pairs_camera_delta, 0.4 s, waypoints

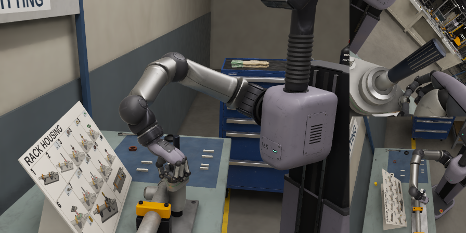R -3 160 901, 0 95 32, 90 13 -41, 0, tips 12 29 90, 17 46 92, 6 37 55, -8 34 50. Base. Camera 572, -1 -95 -31

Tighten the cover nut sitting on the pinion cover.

position x=+0 y=+1 z=+2 rotation rx=-0.2 ry=+27.0 rz=+8.9 grip=-1 thumb thumb_x=+3 thumb_y=+6 thumb_z=-2 index index_x=+0 index_y=-6 index_z=-3 middle middle_x=+0 middle_y=+0 middle_z=+0 ring ring_x=+0 ring_y=+1 ring_z=-2 | base forward=+0 left=+0 turn_left=+0.0
